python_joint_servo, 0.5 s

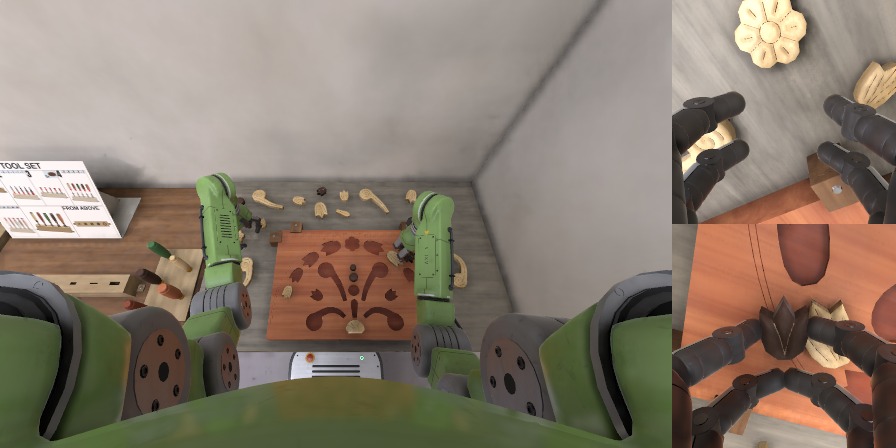R joints 6 -15 34 86 132 131 15, 431 -235 77, 0 -1 -100, -36 93 -1, 26, tips 18 -20 146, 18 21 146, -18 6 141, -18 -6 141. L joints 15 2 30 67 137 123 -89, 497 307 64, -1 -1 -100, 85 -52 0, 50, tips 18 33 146, 18 -33 146, -18 -33 147, -18 32 146. Torso joints 831. Base. Head 0 60. Camera 99 0 841, 49 0 -87, 0 -100 0
right.servo_j([0.103, -0.260, 0.589, 1.495, 2.302, 2.291, 0.265])
right.gripper.move(0.026)
right.move_thumb(0.018, -0.020, 0.146)
right.move_index(0.018, 0.021, 0.146)
right.move_middle(-0.018, 0.006, 0.141)
right.move_ring(-0.018, -0.006, 0.141)
left.servo_j([0.260, 0.035, 0.519, 1.169, 2.399, 2.152, -1.559])
left.gripper.move(0.050)
left.move_thumb(0.018, 0.033, 0.146)
left.move_index(0.018, -0.033, 0.146)
left.move_middle(-0.018, -0.033, 0.147)
left.move_ring(-0.018, 0.032, 0.146)
torso.move(0.831)
base.move(0.000, 0.000, 0.000)
head.move(-0.001, 1.052)

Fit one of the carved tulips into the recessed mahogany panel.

right.servo_j([-0.042, -0.586, 0.709, 1.675, 2.309, 2.222, -0.506])
right.gripper.move(0.011)
right.move_thumb(0.018, -0.004, 0.140)
right.move_index(0.018, -0.002, 0.137)
right.move_middle(-0.018, 0.000, 0.138)
right.move_ring(-0.018, 0.000, 0.138)
left.servo_j([0.360, 0.222, 0.380, 1.024, 2.486, 1.990, -1.317])
left.move_middle(-0.018, -0.033, 0.146)
